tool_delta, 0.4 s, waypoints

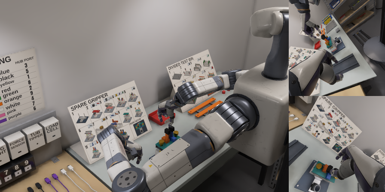R 101 843 1228, 0 100 0, -69 0 72, 24, tips 16 19 125, 15 74 126, 7 43 74, -10 40 66, -22 39 59. L -44 890 984, 0 100 0, -66 0 -75, 25, tips 15 -19 124, 15 -74 125, 6 -44 74, -10 -40 66, -21 -39 60. Base. Camera 1059, 0 50 87, 100 0 0

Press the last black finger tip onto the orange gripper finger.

R497490506500500500501t499499500i500500500m500501499l500500499 L499500500500500500499t500500500i500500500m500500499r500500499l500500499 B500500500
